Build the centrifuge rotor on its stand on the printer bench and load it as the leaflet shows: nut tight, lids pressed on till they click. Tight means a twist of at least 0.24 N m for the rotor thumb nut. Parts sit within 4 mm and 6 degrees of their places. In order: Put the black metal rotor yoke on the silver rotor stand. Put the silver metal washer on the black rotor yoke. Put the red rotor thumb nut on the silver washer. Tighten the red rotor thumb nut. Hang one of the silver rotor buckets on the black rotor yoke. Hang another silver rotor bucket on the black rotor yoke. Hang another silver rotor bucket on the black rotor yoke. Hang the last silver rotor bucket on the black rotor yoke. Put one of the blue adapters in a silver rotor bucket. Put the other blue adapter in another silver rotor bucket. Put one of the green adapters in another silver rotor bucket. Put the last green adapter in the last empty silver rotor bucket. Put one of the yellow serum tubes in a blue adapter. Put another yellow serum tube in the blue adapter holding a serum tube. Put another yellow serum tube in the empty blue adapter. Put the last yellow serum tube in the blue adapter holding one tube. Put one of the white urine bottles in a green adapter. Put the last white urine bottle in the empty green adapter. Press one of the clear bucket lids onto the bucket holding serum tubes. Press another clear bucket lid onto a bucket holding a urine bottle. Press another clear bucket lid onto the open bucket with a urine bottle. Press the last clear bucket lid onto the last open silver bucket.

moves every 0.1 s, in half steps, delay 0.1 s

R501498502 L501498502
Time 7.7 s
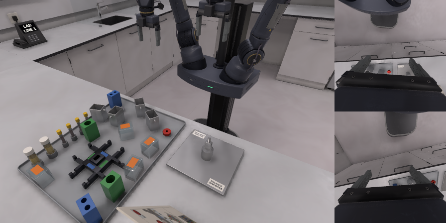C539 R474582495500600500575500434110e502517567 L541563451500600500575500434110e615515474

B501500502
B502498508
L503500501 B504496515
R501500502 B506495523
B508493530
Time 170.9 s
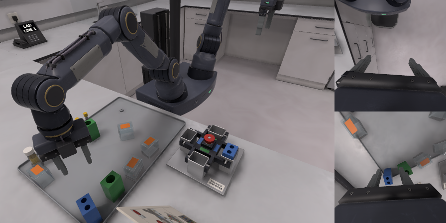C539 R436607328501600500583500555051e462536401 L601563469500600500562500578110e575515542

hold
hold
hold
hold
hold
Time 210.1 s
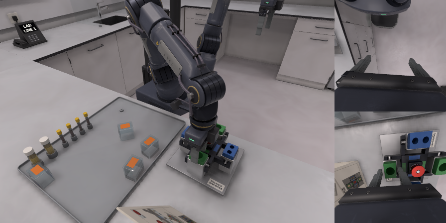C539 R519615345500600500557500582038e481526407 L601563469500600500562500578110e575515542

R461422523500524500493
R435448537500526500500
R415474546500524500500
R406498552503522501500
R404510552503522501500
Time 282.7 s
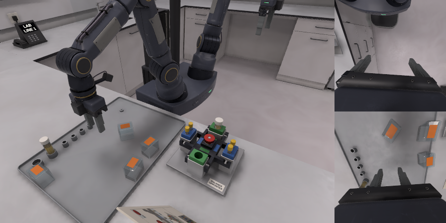C539 R433610369500600500583500444043e472518428 L601563469500600500562500578110e575515542

R395510494
R396510496
R394510496
R401510496
R414510498
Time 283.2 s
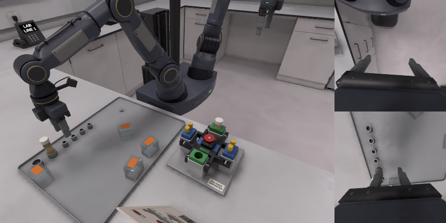C539 R404613367500600500583500444043e456527420 L601563469500600500562500578110e575515542

R435508498
R455504500
R475500501
hold
R500498500
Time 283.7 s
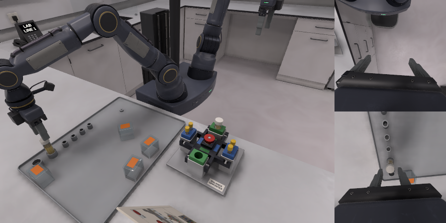C539 R388616366500600500583500444043e445536416 L601563469500600500562500578110e575515542

hold
hold
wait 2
R503498501
hold
R503498501
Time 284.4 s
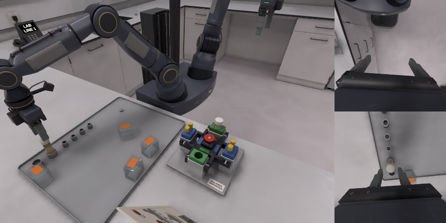C539 R388616366500600500583500444043e445536416 L601563469500600500562500578110e575515542

hold
hold
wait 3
R501510502
R501520502
R501528502
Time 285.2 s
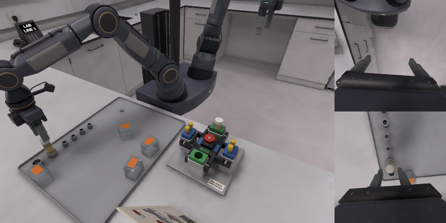C539 R388617366500600500583500444043e445536416 L601563469500600500562500578110e575515542

R501528502
R501522502
R501514502
R501506502
hold
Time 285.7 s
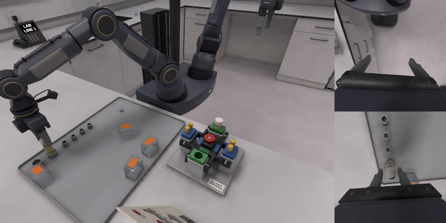C539 R388623366500600500583500444043e444538415 L601563469500600500562500578110e575515542

hold
R501498502500500500494
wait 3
R501498502500500500494
hold
R501498502500500500494
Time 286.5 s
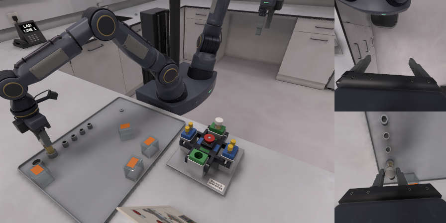C539 R388623366500600500583500444033e444538415 L601563469500600500562500578110e575515542

hold
R501498502500500500494
hold
R501496502500500500494
R501486502
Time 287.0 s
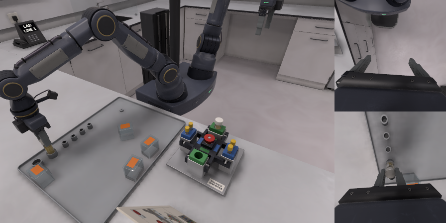C539 R388623366500600500583500444027e444538415 L601563469500600500562500578110e575515542

R501472502
R501454502
R503440503
R507436502
R509442501
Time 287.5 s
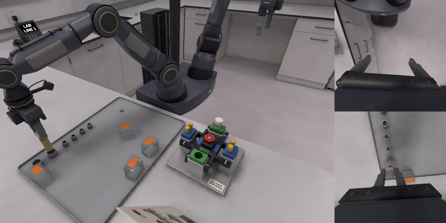C539 R389613366500600500583500444027e446536416 L601563469500600500562500578110e575515542

R511458500
R511472500
R507486502
R503494503
hold
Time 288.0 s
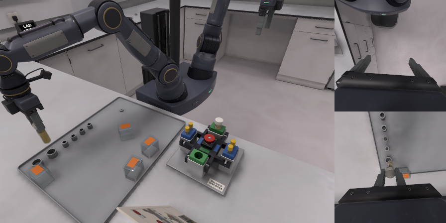C539 R391605365500600500583500444027e449533417 L601563469500600500562500578110e575515542

hold
R513484501
R531470497
R557464494
R579466490
R595478486
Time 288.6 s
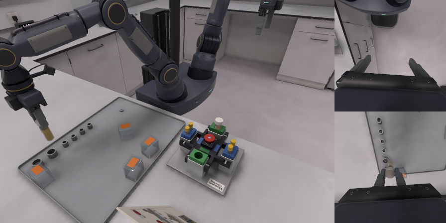C539 R400599364500600500583500444027e457527419 L601563469500600500562500578110e575515542

R605488485
R606496487
R606498487
R608496486
R606496486
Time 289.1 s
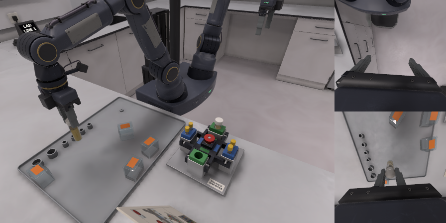C539 R425597360499600500583500444027e468521424 L601563469500600500562500578110e575515542

R608496486
R603494485499500498500
R605494485
R608496486
R608498486
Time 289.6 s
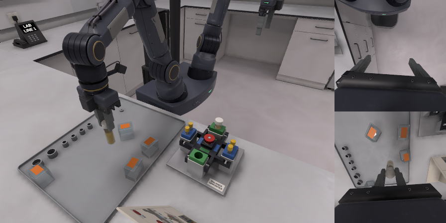C539 R457596355500600500583500444027e474517429 L601563469500600500562500578110e575515542

R608498486
R605496485
R608496486
R604496487
R603494485e485518459
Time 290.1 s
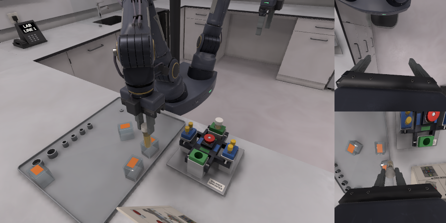C539 R484596351500600500583500444027e473518426 L601563469500600500562500578110e575515542

R605494485e485526448
R601498486e493528441
R594500489e503528444
R579500490
R553504493
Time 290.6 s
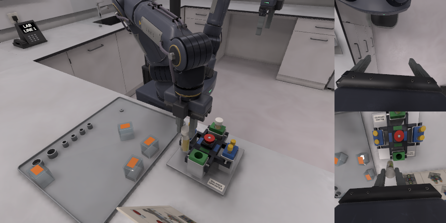C539 R511596346500600500583500444027e471525412 L601563469500600500562500578110e575515542

R533508496
R515506499
hold
hold
hold
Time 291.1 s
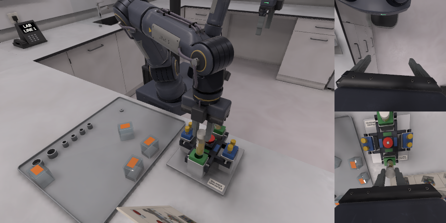C539 R520597344500600500583500444027e473528406 L601563469500600500562500578110e575515542

hold
R500498504
R498498505
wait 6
R499506503
R497512503
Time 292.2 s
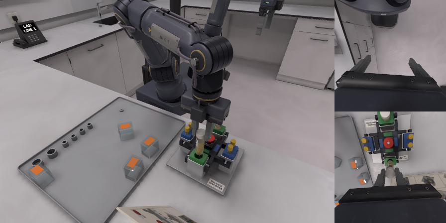C539 R520597345500600500583500444027e472528406 L601563469500600500562500578110e575515542

R497516503
R499516503
R501520502
R501524502
R499530503
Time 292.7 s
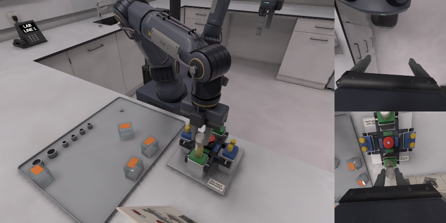C539 R519603345500600500583500444027e472529405 L601563469500600500562500578110e575515542

R500536504
R501536504
R501532502
R499524503
R499514503
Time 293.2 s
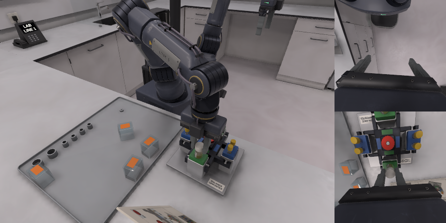C539 R520613345500600500583500444027e472531403 L601563469500600500562500578110e575515542

R499506503
hold
hold
hold
hold
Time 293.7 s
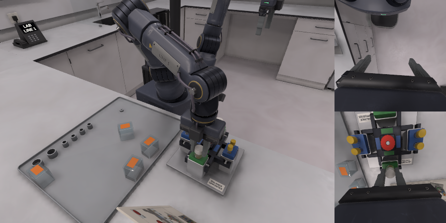C539 R519614345500600500583500444027e472531402 L601563469500600500562500578110e575515542

hold
R501498502500500500514
R501498502500500500513
hold
hold
